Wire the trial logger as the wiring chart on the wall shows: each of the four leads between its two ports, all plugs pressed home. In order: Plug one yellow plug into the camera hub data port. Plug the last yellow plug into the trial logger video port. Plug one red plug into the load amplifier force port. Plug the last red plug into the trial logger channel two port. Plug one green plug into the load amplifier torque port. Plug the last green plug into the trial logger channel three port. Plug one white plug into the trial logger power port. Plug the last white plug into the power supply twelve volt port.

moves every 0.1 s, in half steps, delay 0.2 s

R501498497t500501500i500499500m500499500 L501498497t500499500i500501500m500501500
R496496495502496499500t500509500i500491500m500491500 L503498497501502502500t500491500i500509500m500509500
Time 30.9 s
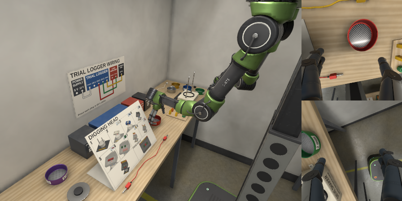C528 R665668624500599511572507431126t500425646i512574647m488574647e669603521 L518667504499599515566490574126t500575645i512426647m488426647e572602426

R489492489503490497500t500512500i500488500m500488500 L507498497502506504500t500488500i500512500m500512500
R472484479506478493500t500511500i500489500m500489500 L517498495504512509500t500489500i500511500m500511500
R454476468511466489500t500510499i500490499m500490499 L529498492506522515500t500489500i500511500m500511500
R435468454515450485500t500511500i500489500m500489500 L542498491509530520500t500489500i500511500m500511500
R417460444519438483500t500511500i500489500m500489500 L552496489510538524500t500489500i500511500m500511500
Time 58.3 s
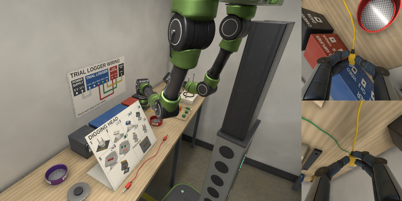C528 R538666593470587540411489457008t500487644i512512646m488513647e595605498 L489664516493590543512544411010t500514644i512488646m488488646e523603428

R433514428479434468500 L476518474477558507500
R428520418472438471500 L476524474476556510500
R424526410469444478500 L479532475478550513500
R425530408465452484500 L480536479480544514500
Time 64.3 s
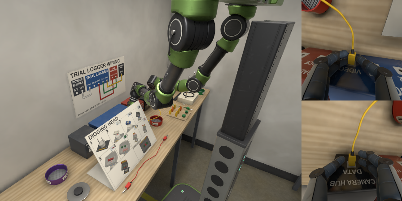C528 R506675566485599496467491406032t500475646i512524647m488524647e578600503 L474675512499598518449515416026t500523645i512479647m488480646e518598440

R505488497 L503488496m500494501
R507478496 L506478495
R513466494 L509464491
R515458490500502500500 L512452487502500499500m500499500
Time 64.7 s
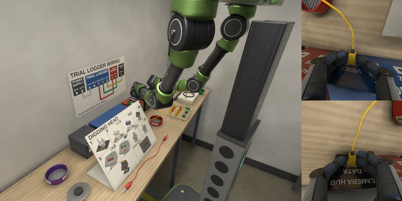C528 R507674566485599496467491406031t500475645i512523646m488523646e579600503 L474674512499598518449515416032t500524645i512477647m488473647e518598439

R517452485497504504500 L514436488504502500500m500503500
R519452479496510504500 L517420489508502503500m500504500
R519458471492518511500 L518400491514504506500m500504500
R516468461489528514500 L517384494521506510500m500503500
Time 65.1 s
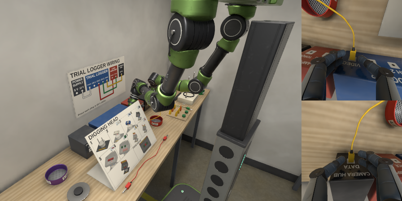C528 R509668565484599495465490407031t500475645i512523646m488523646e582602501 L475666511499598520448517416031t500524645i512477647m488474647e520600435

R513480451486538521500 L509370491529504514500
R510488444482548527500 L501362484536502518500
R505494439479556530500 L488362463538496519500
R500498437477560534500 L479368444538492519500
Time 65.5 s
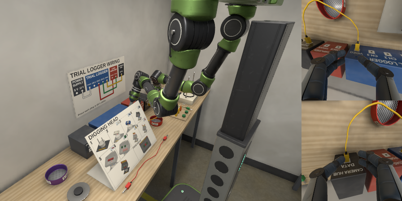C528 R511664558474596493451480415031t500475645i512523646m488523646e587604497 L477648510493594533445524420030t500524645i512477647m488477647e524603427

R496500439477564534500 L463380418536486518500
R495502440476564532500 L453394396530482516500
R493502441476566532500 L441410377525478514500
R492500444475564530500 L435422365522476513500
